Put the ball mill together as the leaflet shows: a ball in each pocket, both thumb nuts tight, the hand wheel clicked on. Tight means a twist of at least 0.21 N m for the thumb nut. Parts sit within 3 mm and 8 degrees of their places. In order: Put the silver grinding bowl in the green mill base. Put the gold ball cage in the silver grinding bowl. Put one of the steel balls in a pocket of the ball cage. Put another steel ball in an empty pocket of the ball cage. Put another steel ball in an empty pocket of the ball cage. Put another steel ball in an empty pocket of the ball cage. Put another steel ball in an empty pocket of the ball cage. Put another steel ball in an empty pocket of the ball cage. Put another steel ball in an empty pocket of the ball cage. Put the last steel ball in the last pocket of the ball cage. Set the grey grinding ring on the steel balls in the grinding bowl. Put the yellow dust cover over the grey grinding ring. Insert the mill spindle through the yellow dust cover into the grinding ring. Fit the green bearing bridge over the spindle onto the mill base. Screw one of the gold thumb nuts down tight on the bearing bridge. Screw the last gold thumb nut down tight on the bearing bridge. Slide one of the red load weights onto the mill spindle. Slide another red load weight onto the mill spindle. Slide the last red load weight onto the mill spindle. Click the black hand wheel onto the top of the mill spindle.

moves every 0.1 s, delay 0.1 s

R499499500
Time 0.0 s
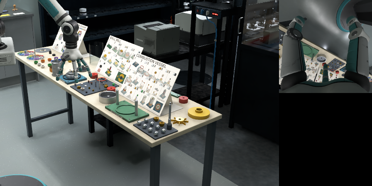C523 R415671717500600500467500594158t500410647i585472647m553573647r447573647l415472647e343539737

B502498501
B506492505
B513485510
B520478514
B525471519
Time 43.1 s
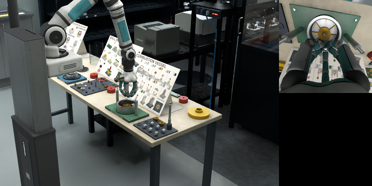C523 R488721765500600499514501599019t500483646i516495646m510514646r489514646l483494646e454561748

R502518503
R500509499
hold
hold
hold
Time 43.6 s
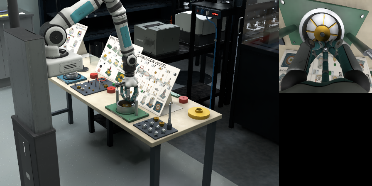C523 R488728767500600500514500599019t500483646i516495646m510514646r489514646l483494646e459569752

Rt500509495i488504493m492489493r508490493l512504493
R499499499t500503499i496501498m497496498r503496498l504502498
Rt500499500i501500500m500501500r500501500l499500500
R500498499
Rm500500499r500501500
R500498499t500499500i501500500m501500500r499500500l499500500
R500490499t500495500i505498500m503504500r497504500l495498500
R502479498t500491500i508497500m505507500r495507500l492497500
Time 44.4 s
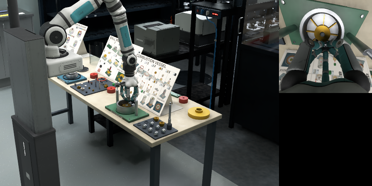C523 R489728767500600500514500599022t500481646i518494646m511515646r489516646l482494646e458569752

R512470493i507497500
R523467487l495499501
R533472479
R539481473i501500500
R538488467
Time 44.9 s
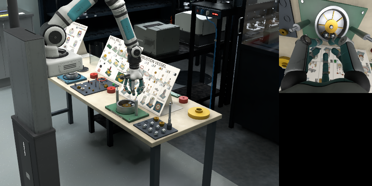C523 R498713762501600500514500599039t500472646i526491646m516522646r484522646l474492646e455560744

R535493463i501500500
R530497459
R525500455
R519503453
R514508452
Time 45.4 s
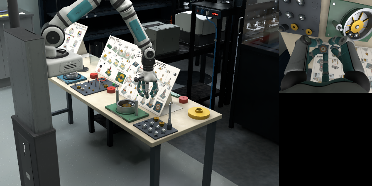C523 R516710741500600500514500599039t500472646i527491646m516522646r484523646l474492647e461562730

R508514452
R503521455
R500530464
R499536474
R498532486
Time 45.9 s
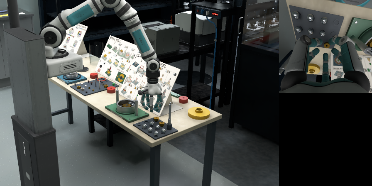C523 R521721716500600501514499599039t500472646i527491646m516522646r484523646l474492647e468571717

R498523496
R499511500
hold
R498499500
hold
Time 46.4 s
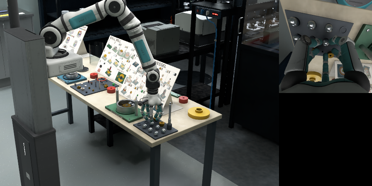C523 R521731713500600500514500599039t500472646i527491646m516522646r484523646l474492647e472579714

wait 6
R499499501
hold
hold
hold
R498508499t500502500i497501500m498498500r501498500l504501500
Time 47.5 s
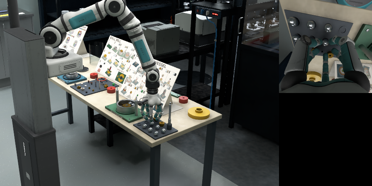C523 R520732713500600500514500599039t500472646i527491646m516522646r484523646l474492647e472579715

R498516500t500506500i494502500m496495500r503495500l507502500
R499517500t500509500i491503500m495492500r505492500l510503499
R500513500t500510500i490503500m494492500r506491500l505502499
R498507500t500504500i495502500m497496500r503496500l505502500
R498501500t500504500i496502500m499499500r503496500l504501500
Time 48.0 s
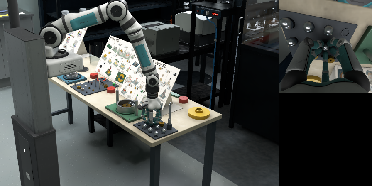C523 R520739713500600500514500599023t500481646i519494647m511516647r488516647l481494646e475584715

Rt500504497i494502496m496494496r504495496l507502496
Rt500509495i487504492m492488492r508489492l513504492
Rt500512493i483505489m489484489r511485489l518505489
Rm489485490r510486490l517505490
R499497500m490486490
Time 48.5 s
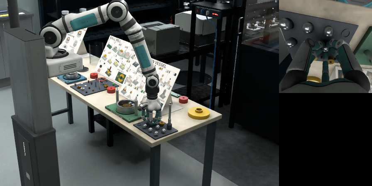C523 R520739713500600500514500599019t500482646i517494646m510514646r489514646l483495646e475585715

R499488500
R499477500
R499465505
R498456511
R496456523
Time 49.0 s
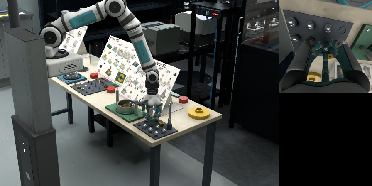C523 R520730714500600500514500599019t500482646i516494646m510514646r489514646l483494646e472577715

R494462534500501501500
R491471541
R487479545500501500500
R482486547500501500500
R477491546501501500500
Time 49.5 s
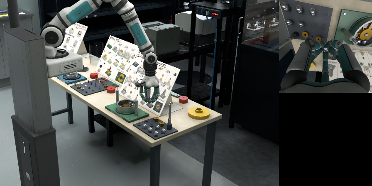C523 R517712733500600500515500599019t500482646i516494646m510514646r489514646l483494646e462563726

R472496543501502500500
R468500540
R463503536
R460506532500501500500
R458513527
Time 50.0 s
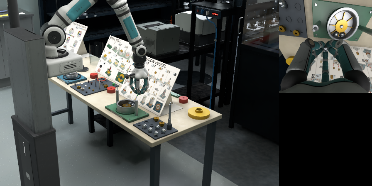C523 R501710757501600500518500598019t500482646i516494646m510514646r489514646l483494646e455558740

R459519522501501501500
R467526515
R478531509501501500500
R488527504
R496518500
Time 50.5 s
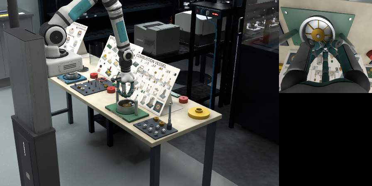C523 R482723768500600500520500598019t500482646i516494646m510514646r489514646l483494646e454563752

R500508498
R500502498
hold
Rt500512493i485505491m490487491r509487491l517505490
hold
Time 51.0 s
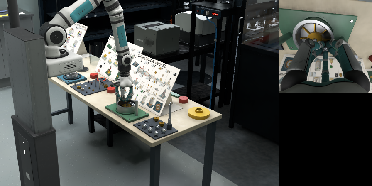C523 R481728768500600500520500598019t500482646i516494646m510514646r489514646l483494646e456568754

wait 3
R500499499
hold
R500499498
hold
hold
Rt500509495i489503493m492490493r507490493l513504492
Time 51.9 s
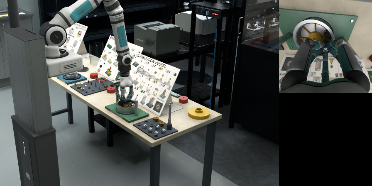C523 R481728768500600500520500598019t500482646i516494646m510514646r489514646l483494646e457568754

R499499500t500503499i496501498m497497498r502496498l505501498
Rt500499500i501500500m500501500r500501500l499500500
R500498499
Ri501500500m501500500r500501500
R500498498t500498500i502499500m501501500r499501500l499499500
R499489498t500494500i506498500m504505500r496505500l494498500
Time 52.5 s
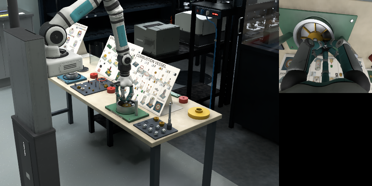C523 R481728768500600500520500598021t500481646i518494646m511515646r489515646l482494646e456567754

R499478495t500491500i508497500m505507500r495507500l492497500
R498469483
R497466468500499500500t500496501l496499501
R499472456i502500501
R502481450500499500500m501501500
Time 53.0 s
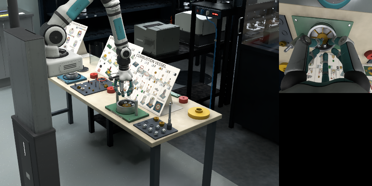C523 R481714758501600500519499598039t500472646i526491646m516522646r484522646l474492646e451556746

R507489447
R512494447499499500500
R517497449499498500500
R523500451
R528504453499499500500
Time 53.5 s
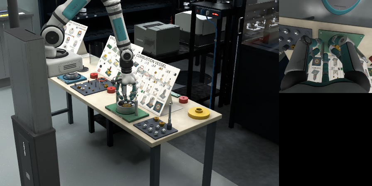C523 R487710730501600501517499599040t500472647i526492647m517522646r484522646l474492647e451551727

R533508457499499500500
R536514462499499500500
R536521467499499500500
R530530474
R523537482500499499500
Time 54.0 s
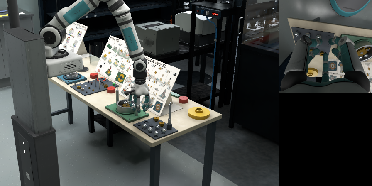C523 R505718709500600500515500599040t500472647i526492647m517522646r484522646l474492647e461561713

R512534491
R503525497
R499512501
R499503501
hold
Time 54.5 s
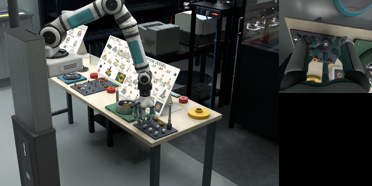C523 R510732705500600500514500599040t500472647i526492647m517522646r484522646l474492647e470575709

hold
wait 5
R498499501
hold
hold
hold
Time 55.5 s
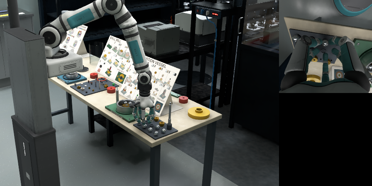C523 R510732706500600500514500599040t500472647i526492647m517522646r484522646l474492647e470575710

R499508500t500504500i496501500m498498501r501498501l504501500
R499516500499500501500t500508500i493502500m496495501r504495501l507502500
R499517500t500510500i490503500m494493500r506493500l510503500
R499513500t500506500i494502500m496495500r504495500l506502500
R498507500t500506499i494502499m496495499r504495499l506502499
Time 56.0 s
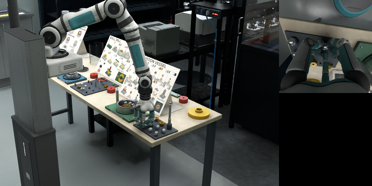C523 R510738706499600499514501599026t500480647i519494647m513518647r488518647l481494647e473580710

Rt500502498i497501498m498497498r501497498l503501498
Rt500506496i491503495m495493495r505493495l510503495
Rt500510494i486504491m492488492r508488492l515505491
R499497500t500509496i487504494m493490494r507490494l514504493
R499488500
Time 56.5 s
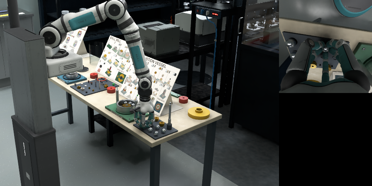C523 R510739706499600499514501599020t500482646i517495646m510515646r489515646l483494647e473582710

R498477500500499499500i488503494l513504493
R490465504500497499500
R480459510501496500500t500509495i487504492m493490494r507490494l514504492
R469465518500494500500t500510495i485504492m492489493r508488493l516505491
R462475525500492500500t500512493i484505490m491487491r509487491l518505489
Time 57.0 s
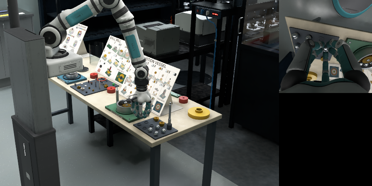C523 R504723709500600500509500600020t500483646i516495646m510515646r489515646l483495647e466569711

R460484531500491501500i483505490r510486491
R461490535500491501500
R464495540500491500500l518505489
R468499544501490500500
R474501547501490500500
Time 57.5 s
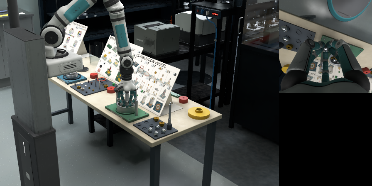C523 R484717729501600499492501600019t500483646i516495646m510515646r490515646l483495646e457557724

R480502549501491500500
R486504551500492501500
R490508550500492501500
R495513545501493500500
R498517536501496500500
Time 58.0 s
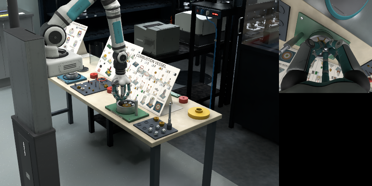C523 R476720756500600499475501597019t500483646i516495646m510515646r490515646l483495646e453558744

R500517521501498500500
R501515506
R501509499
hold
hold
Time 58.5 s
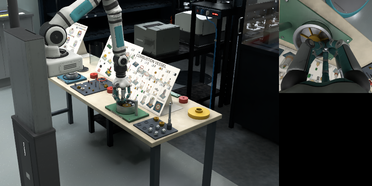C523 R476728764500600500473500596019t500483646i516495646m510515646r490515646l483495646e456566753

hold
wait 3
R500499498i483504490r509486491
hold
hold
hold
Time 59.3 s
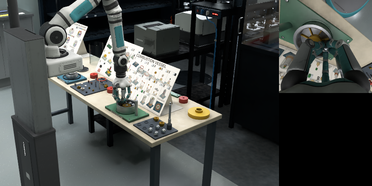C523 R476728764500600500473500596019t500483646i516495646m510515646r490515646l483495646e456566753

Rt500506497i491502495m495493496r505493496l510503495
R499500499t500501500i499500500m500499500r500499500l501500500
R499499499t500499500i501500500m500501500r500501500l499500500
R500498499m500501500r500501500
R500499499t500499499i500500499m500501499r500500499l500500499
R500498499t500497500i503499500m502502500r498502500l497499500
R500490498t500493500i507497500m504505500r496505500l494498500
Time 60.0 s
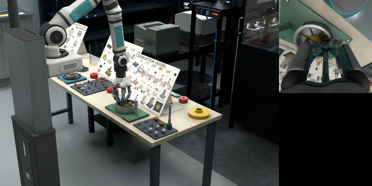C523 R476728764500600500473500596022t500482646i517495646m511516646r489516646l482494646e456566753

R500480495t500492501i509497501m505506501r495506501l492497501
R501474482i507498500l494498500
R503473467500501500500
R505479456500502500500
R509486451500502500500t500499500
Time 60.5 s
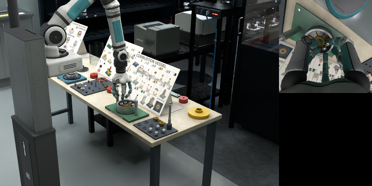C523 R477718756501600500473500596038t500473647i526492646m516522647r484522647l474492647e452557745

R513491450500502500500
R516494451500502500500
R520497452499502500500
R523498454499502500500
R527500456499502500500
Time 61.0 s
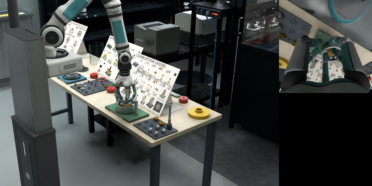C523 R484713729500600501477500597039t500472647i527492646m516522647r484522647l474492646e454553725

R530501458499503500500
R533504461
R535506464500502500500
R537511467500502500500
R537516471499502499500
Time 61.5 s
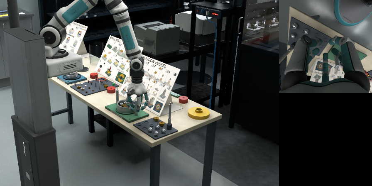C523 R502715707500600501481499598039t500472647i527492646m516522647r484522647l474492646e460559711

R533524477499502499500
R526530484
R514529491
R504522497
R499511500
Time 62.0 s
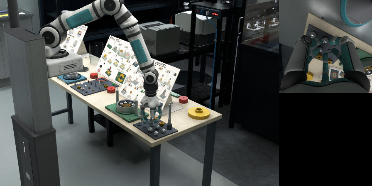C523 R518729696499600500484500599039t500472647i527492646m516522647r484522647l474492646e470576704

hold
hold
hold
hold
hold
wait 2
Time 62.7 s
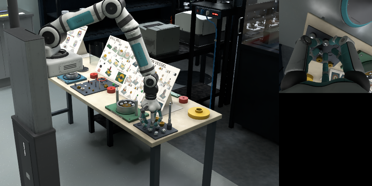C523 R518732696500600500484500599039t500472647i527492646m516522647r484522647l474492646e471578704

hold
R498499501
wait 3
R498507500500501500500t500504500i497501500m498497500r502497500l503501500
R497515499t500507500i494502500m496494500r504494500l506502500
R497517499t500510500i491503500m494492500r506491500l509503500
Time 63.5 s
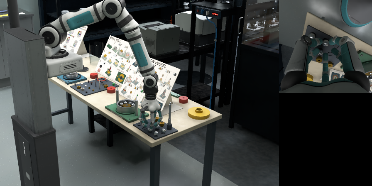C523 R517733696500600500484500599038t500473647i526492646m516522647r484522647l474492646e472579704

R498513499t500505500i490503500m497495500r504495500
R498507500t500506500i495501500m496495500r504495500
Rt500501499m499498499r501498499l501500499
Rt500506497i495502496m495494496r505492495l507502496
R498500500t500510494i488504492m492488491r509486490l514504492
